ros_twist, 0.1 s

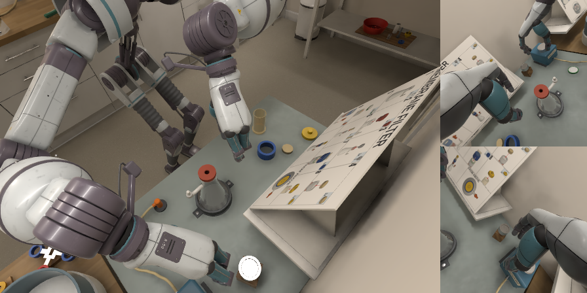R 716 -603 1007, -1 1 -100, 98 22 -1, 69, tips 21 13 153, 30 103 155, 6 103 155. L 657 -351 1057, 0 0 -100, -81 59 0, 33, tips 21 -21 153, 22 -95 155, 9 -54 93. Camera 848 -641 1525, -37 47 -80, 86 51 -9

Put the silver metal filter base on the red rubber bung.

right_twist: {linear: {x: 0.097, y: 0.068, z: -0.005}, angular: {x: 0.01, y: 0.00, z: -0.18}}
right_gripper: {position: 0.069}
right_thumb: {thumb_x: 0.000, thumb_y: 0.000, thumb_z: 0.000}
right_index: {index_x: 0.000, index_y: 0.000, index_z: 0.000}
right_middle: {middle_x: 0.000, middle_y: 0.000, middle_z: 0.000}
left_twist: {linear: {x: 0.055, y: 0.136, z: 0.008}, angular: {x: 0.05, y: 0.03, z: -0.24}}
left_gripper: {position: 0.033}
left_thumb: {thumb_x: 0.000, thumb_y: 0.000, thumb_z: 0.000}
left_index: {index_x: 0.000, index_y: 0.000, index_z: 0.000}
left_middle: {middle_x: 0.000, middle_y: 0.000, middle_z: 0.000}
